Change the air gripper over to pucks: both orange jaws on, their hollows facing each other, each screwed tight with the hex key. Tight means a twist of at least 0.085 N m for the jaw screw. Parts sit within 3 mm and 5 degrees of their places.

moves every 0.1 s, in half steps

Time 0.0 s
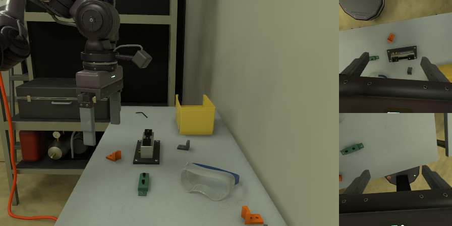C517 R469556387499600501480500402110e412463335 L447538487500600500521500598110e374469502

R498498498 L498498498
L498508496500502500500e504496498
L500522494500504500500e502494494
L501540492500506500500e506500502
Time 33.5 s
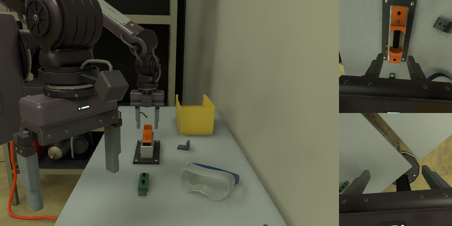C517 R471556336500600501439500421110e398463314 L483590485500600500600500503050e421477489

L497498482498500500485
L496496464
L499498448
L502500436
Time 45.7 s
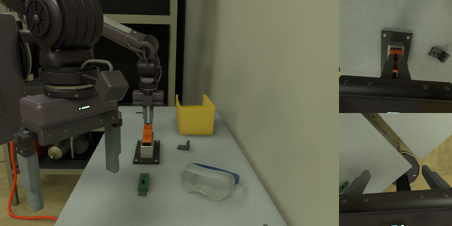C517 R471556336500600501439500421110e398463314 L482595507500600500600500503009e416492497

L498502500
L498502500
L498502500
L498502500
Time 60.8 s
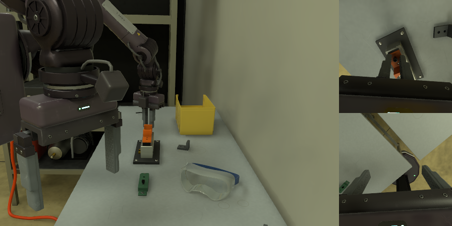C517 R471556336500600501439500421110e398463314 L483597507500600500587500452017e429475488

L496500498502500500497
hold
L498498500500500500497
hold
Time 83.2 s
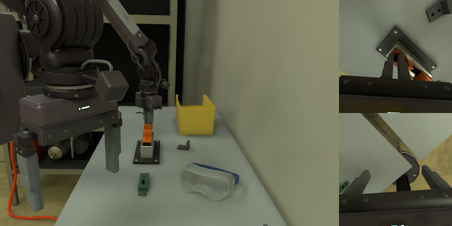C517 R471556336500600501439500421110e398463314 L483598507500600500556500417009e438469481

L498498498500576500500
L498498498500576500500
L498498500500574500500
L498498500500574500500
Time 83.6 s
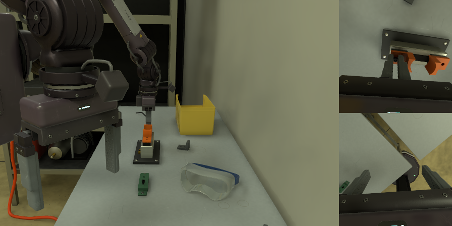C517 R472556336500600501439500421110e398463314 L483598506500600500508500400009e444467477

L498498500500576498500
L498498498500576498500
L498498498500574500500
L498498498500574500500
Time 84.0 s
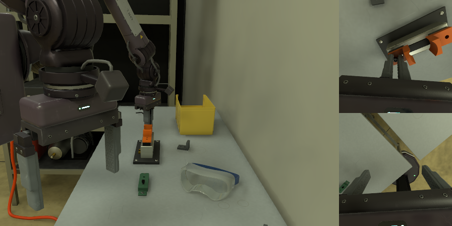C517 R471556336500600501439500421110e398463314 L482598506500600500446500416009e449465473

L498498498500576500500
L496498500500576500500
L496498500500574500500
L496498500500574500500
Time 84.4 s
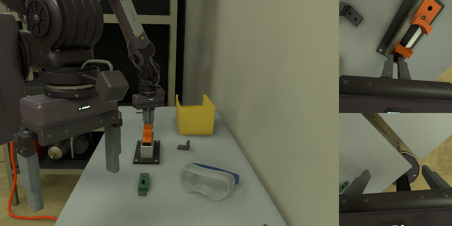C517 R472556336500600501439500421110e398463314 L482598506500600500409500460009e455465469

L498498498500574500500
L498498498500558500500
L498498498500528500500
hold
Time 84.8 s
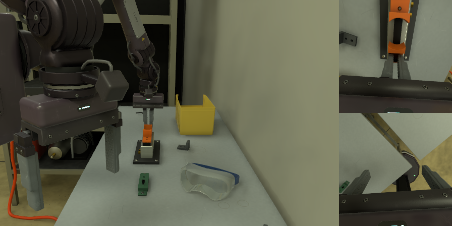C517 R472556336500600501439500421110e398463314 L482598506500600500400500499009e459465466

hold
L496498500498498500508e516506493
hold
hold
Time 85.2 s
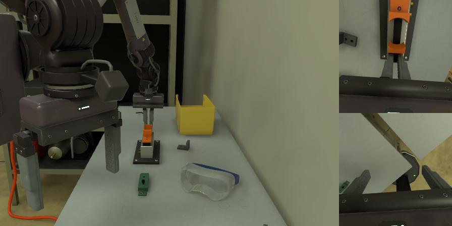C517 R471556336500600501439500421110e398464314 L482598506500600499400500499009e461466465

hold
hold
hold
hold
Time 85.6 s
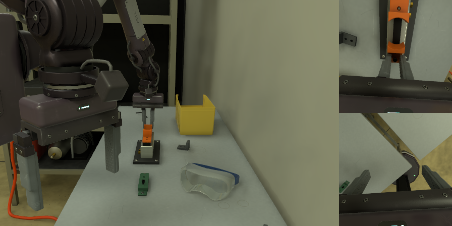C517 R472556336500600501439500421110e398464314 L482598506500600499400500499017e461466465

hold
hold
L498498498
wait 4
L498498502502500500500
hold
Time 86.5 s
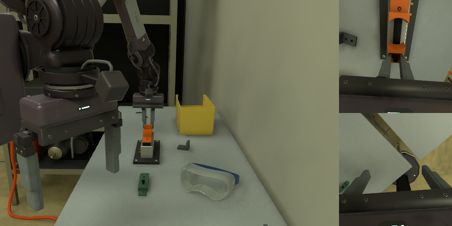C517 R472556336500600501439500421110e398464314 L482598506500600500400500499017e461466464

hold
hold
L498498500500500500497
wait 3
L496498500
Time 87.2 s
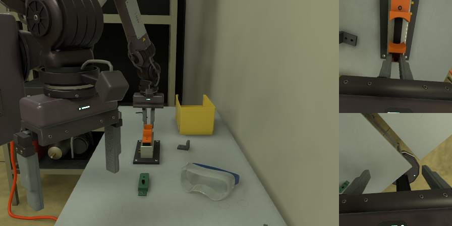C517 R472556336500600501439500421110e398464314 L482598506500600500400500499014e461466464

L496498500500500498497
hold
L498498500500500500497
hold
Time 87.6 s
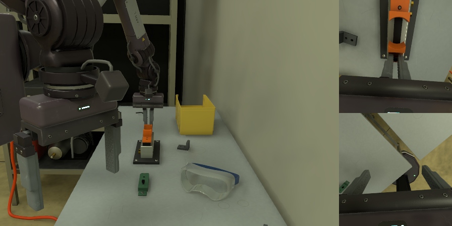C517 R471556336500600501439500421110e398464314 L482598506500600500400500499009e461465464

hold
hold
hold
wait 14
L498498500500508500500
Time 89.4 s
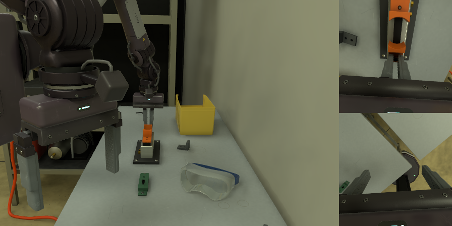C517 R471556336500600501439500421110e398464314 L482598506500600500400500500009e461466464

L498498500500520500500
L498498500502528500500
L498498500502530500500
L498498500500530500500
